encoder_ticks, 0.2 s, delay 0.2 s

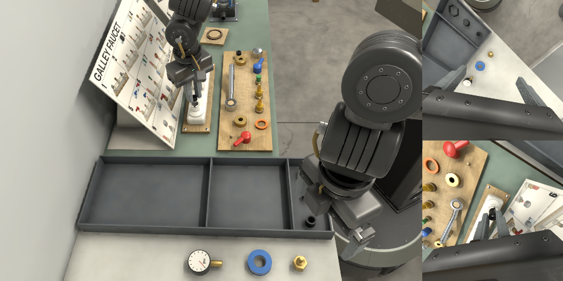R joints 102 18 -125 70 -64 21 -137, 634 -243 110, 0 0 -100, 98 17 0, 17. L joints 111 24 -110 78 -83 20 142, 602 250 239, 0 0 -100, 0 100 0, 110. Torso joints 783. Camera 838 406 761, -22 -58 -78, -90 42 -7
3204,2254,627,2841,1321,2283,489,17,3305,2326,801,2936,1099,2280,3658,110,783

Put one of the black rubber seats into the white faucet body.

3191,2251,625,2834,1329,2277,489,13,3305,2326,801,2936,1099,2280,3659,110,783
